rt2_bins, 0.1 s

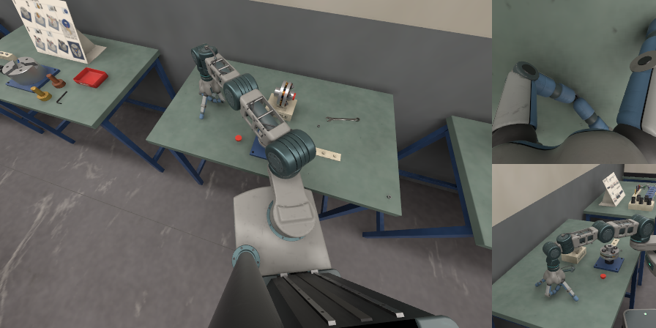R 704 277 -4, 0 0 -100, 50 87 0, 5, tips 0 -11 128, 124 0 138, 0 12 128, -124 0 138. Base. Camera 0 158 684, 42 -4 -91, -9 -100 0

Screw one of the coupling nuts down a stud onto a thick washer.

0 126 127 132 128 128 128 255 128 128 128 127 128 128 128 128 128 130 128 129 128 128 128
